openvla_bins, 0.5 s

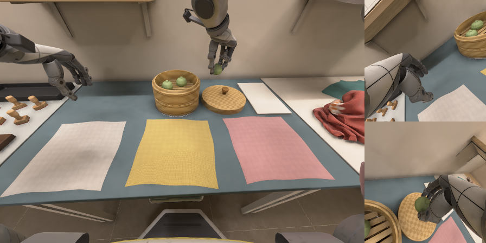R 140 -217 493, 0 69 72, 76 -47 45, 41, tips 14 21 134, 26 78 136, 7 78 135, -12 47 60. L -318 -103 378, 0 62 79, 0 79 -62, 55, tips 13 -15 134, 24 -86 136, 7 -86 135, -11 -87 131. Base. Head 0 46. Camera 1155, 0 -69 -72

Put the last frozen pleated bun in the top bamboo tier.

53 146 108 128 115 115 64 128 128 128 128 128 128 128 128 128 128 128 128 128 128 128 128 128 128 135 128 128 128 128 128 128 128 128 128 128 128 128 128 128 128 128 128
